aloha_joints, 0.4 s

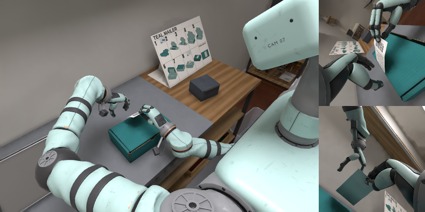R joints 9 1 -43 107 -72 -55 92, 472 -11 1016, 92 -1 -39, 39 -3 92, 0, tips 14 33 103, 18 41 104, 6 40 104. L joints 75 37 -63 72 121 -70 -34, 555 37 995, 13 -1 -99, 3 100 -1, 43, tips 13 -12 104, 17 -67 105, 4 -68 105. Torso joints 305. Base. Camera 23 332 1575, 52 -51 -68, -70 -71 0
[1.302, 0.638, -1.095, 1.253, 2.106, -1.223, -0.591, 0.54, 0.013, -0.012, 0.104, 0.017, -0.067, 0.105, 0.004, -0.068, 0.105, 0.162, 0.018, -0.758, 1.870, -1.260, -0.959, 1.608, 0.00, 0.014, 0.033, 0.103, 0.018, 0.041, 0.104, 0.006, 0.040, 0.104, 0.305, 0.000, 0.000, 0.000]

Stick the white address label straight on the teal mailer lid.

[1.303, 0.639, -1.093, 1.248, 2.112, -1.229, -0.593, 0.54, 0.013, -0.011, 0.104, 0.017, -0.067, 0.105, 0.004, -0.067, 0.105, 0.165, 0.018, -0.755, 1.865, -1.258, -0.956, 1.609, 0.00, 0.015, 0.052, 0.094, 0.016, 0.026, 0.095, 0.004, 0.033, 0.099, 0.305, 0.000, 0.000, 0.000]
